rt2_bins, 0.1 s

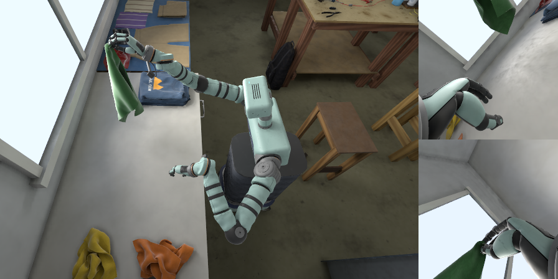R 756 -139 1430, 100 0 -9, 9 0 100, 0, tips 10 36 104, 16 48 104, 0 48 106. L 536 186 943, 21 -5 -98, -97 15 -21, 37, tips 13 -15 105, 17 -65 105, 3 -65 105. Base. Camera 475 600 1932, -9 -53 -85, -100 7 6

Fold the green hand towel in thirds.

0 123 131 128 128 128 128 255 128 128 128 128 128 128 128 128 128 126 127 134 125 119 122 96 128 128 128 128 128 128 128 128 128 128 128 128
